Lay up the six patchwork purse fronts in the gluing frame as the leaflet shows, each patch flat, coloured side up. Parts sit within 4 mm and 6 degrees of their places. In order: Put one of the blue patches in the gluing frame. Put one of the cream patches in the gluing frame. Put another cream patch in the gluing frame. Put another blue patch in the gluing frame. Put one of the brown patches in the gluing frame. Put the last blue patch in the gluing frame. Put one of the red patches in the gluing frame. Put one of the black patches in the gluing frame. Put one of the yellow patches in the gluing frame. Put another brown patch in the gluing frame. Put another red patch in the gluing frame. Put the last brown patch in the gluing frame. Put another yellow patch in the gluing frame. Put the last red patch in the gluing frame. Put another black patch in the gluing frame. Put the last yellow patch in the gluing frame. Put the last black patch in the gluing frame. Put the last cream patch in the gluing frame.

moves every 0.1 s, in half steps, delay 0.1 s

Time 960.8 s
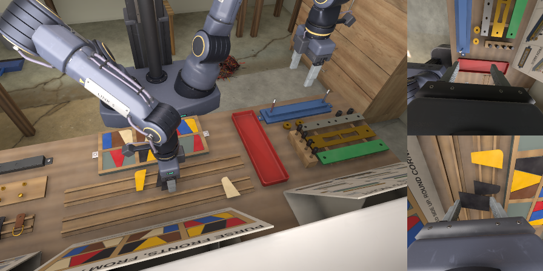C550 R482661348500600499474501597067e419565375 L575614405500600500526500403075e536545472

R524494596e514482522
R525494595
R528496592
R525502584
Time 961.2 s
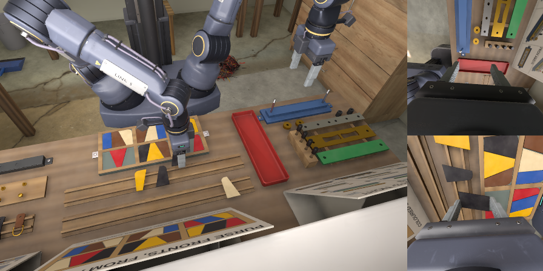C550 R488660367500600499474501597067e422560380 L575614405500600500526500403075e536545472

R519508571
R513514553
R509518540
R503520524
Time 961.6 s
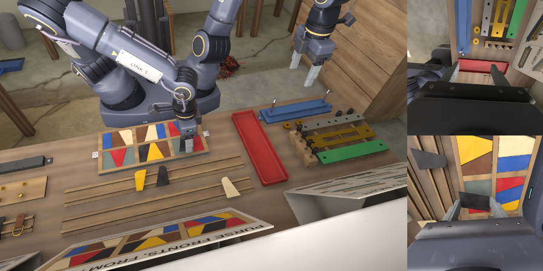C550 R492662380500600499474501597067e428558384 L575614405500600500526500403075e536545472

R501520513502500499500
R498518504
R498516501
R497512499
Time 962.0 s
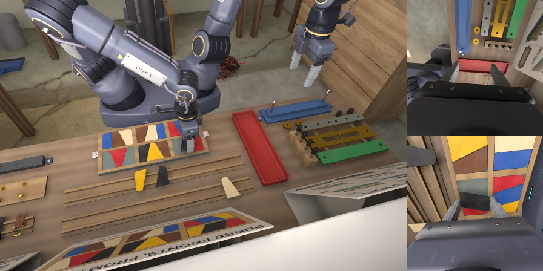C550 R493667383500600500474500597067e431559383 L575614405500600500526500403075e536545472

R498508501
R497504499
hold
hold
